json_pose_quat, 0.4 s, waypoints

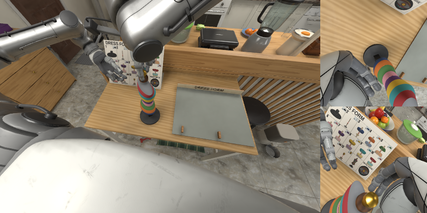R 403 183 374, -18 -4 -98, 96 21 -18, 46, tips 14 20 134, 25 81 136, 7 82 135, -11 44 71. L 431 314 300, -35 -93 -10, -7 -8 99, 27, tips 14 -24 135, 25 -68 137, 7 -66 137, -11 -43 72. Base. Camera 119 25 656, 49 16 -86, 31 -95 0
{"right": {"position": [0.403, 0.183, 0.374], "rotation": [0.058, -0.626, -0.775, 0.071], "gripper": 0.046, "thumb": [0.014, 0.020, 0.134], "index": [0.025, 0.081, 0.136], "middle": [0.007, 0.082, 0.135], "ring": [-0.011, 0.044, 0.071]}, "left": {"position": [0.431, 0.314, 0.300], "rotation": [0.662, 0.728, -0.145, -0.105], "gripper": 0.027, "thumb": [0.014, -0.024, 0.135], "index": [0.025, -0.068, 0.137], "middle": [0.007, -0.066, 0.137], "ring": [-0.011, -0.043, 0.072]}, "base": [0.000, 0.000, 0.000]}

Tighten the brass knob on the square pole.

{"right": {"position": [0.404, 0.180, 0.374], "rotation": [0.024, -0.237, -0.967, 0.085], "thumb": [0.014, 0.019, 0.134]}, "left": {"rotation": [0.661, 0.729, -0.144, -0.106], "index": [0.025, -0.067, 0.137], "middle": [0.006, -0.066, 0.137]}, "base": [0.000, 0.000, -0.001]}
